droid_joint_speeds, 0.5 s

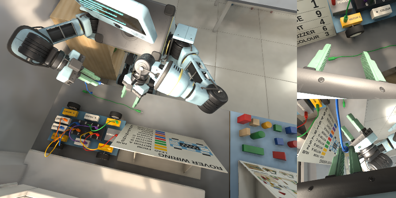R joints 142 31 -61 94 125 -81 157, 490 -22 1024, -10 72 -68, -99 -14 0, 12. L joints 142 39 -73 132 84 -92 72, 465 97 874, 48 -19 -86, -38 -93 0, 65. Torso joints 182. Base. Camera 713 252 1565, -38 -9 -92, -34 94 5

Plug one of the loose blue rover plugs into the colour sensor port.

[0.23, -0.16, 0.18, -0.42, 0.15, -0.14, 0.01, 1.00, 0.02, -0.64, -0.12, -0.17, -0.16, 0.01, 0.28, 0.41, -0.006, 0.000, 0.000, 0.000]
